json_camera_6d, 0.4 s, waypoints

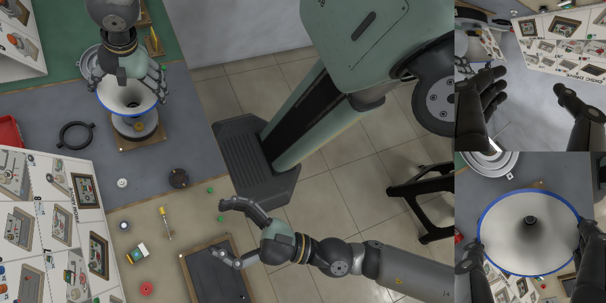R -217 -140 644, -20 34 92, 98 1 21, 126, tips 0 -78 143, 23 69 147, 0 77 145, -23 72 147. L -12 154 583, -97 -25 1, -23 88 -41, 71, tips 0 45 145, 23 -43 147, 0 -44 147, -23 -44 147. Base. Camera 766, 20 -34 -92
{"right": {"position": [-0.217, -0.140, 0.644], "rotation": [-0.063, -0.941, 0.332, 0.977, 0.009, 0.212], "gripper": 0.126, "thumb": [0.000, -0.078, 0.143], "index": [0.023, 0.069, 0.147], "middle": [0.000, 0.077, 0.145], "ring": [-0.023, 0.072, 0.147]}, "left": {"position": [-0.012, 0.154, 0.583], "rotation": [-0.094, 0.401, 0.911, -0.234, 0.881, -0.412], "gripper": 0.071, "thumb": [0.000, 0.045, 0.145], "index": [0.023, -0.043, 0.147], "middle": [0.000, -0.044, 0.147], "ring": [-0.023, -0.044, 0.147]}, "base": [0.000, 0.000, 0.000]}

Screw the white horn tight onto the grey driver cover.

{"right": {"position": [-0.217, -0.138, 0.643], "rotation": [0.689, -0.619, 0.377, 0.696, 0.710, -0.106], "gripper": 0.123, "thumb": [0.000, -0.064, 0.148], "index": [0.023, 0.061, 0.149], "middle": [0.000, 0.068, 0.148], "ring": [-0.023, 0.064, 0.150]}, "left": {"position": [-0.012, 0.154, 0.583], "rotation": [-0.094, 0.401, 0.911, -0.234, 0.881, -0.412], "gripper": 0.072, "thumb": [0.000, 0.045, 0.145], "index": [0.023, -0.044, 0.147], "middle": [0.000, -0.044, 0.147], "ring": [-0.023, -0.044, 0.147]}, "base": [0.000, 0.000, 0.000]}
